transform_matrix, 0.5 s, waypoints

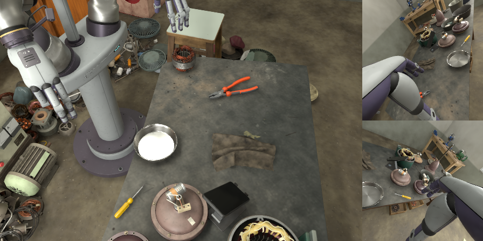R 393 -447 320, 0 0 -100, 87 -49 0, 106, tips 17 -12 136, 28 115 137, 6 116 138, -11 33 94. L 465 -11 321, 0 0 -100, -87 49 0, 106, tips 17 12 136, 28 -115 137, 5 -116 138, -18 -116 134. Camera 876 -725 833, -28 54 -79, 90 44 -1
right matrix: 0.493 0.870 0.000 0.393 0.870 -0.493 0.000 -0.447 0.000 0.000 -1.000 0.320; gripper: 0.106; thumb: 0.017 -0.012 0.136; index: 0.028 0.115 0.137; middle: 0.006 0.116 0.138; ring: -0.011 0.033 0.094
left matrix: -0.494 -0.869 0.000 0.465 -0.869 0.494 -0.001 -0.011 0.001 0.000 -1.000 0.321; gripper: 0.106; thumb: 0.017 0.012 0.136; index: 0.028 -0.115 0.137; middle: 0.005 -0.116 0.138; ring: -0.018 -0.116 0.134

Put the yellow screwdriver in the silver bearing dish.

right matrix: 0.407 0.913 -0.031 0.441 0.913 -0.406 0.025 -0.458 0.010 -0.039 -0.999 0.290; gripper: 0.084; thumb: 0.017 0.003 0.137; index: 0.027 0.100 0.138; middle: 0.005 0.101 0.138; ring: -0.011 0.031 0.088
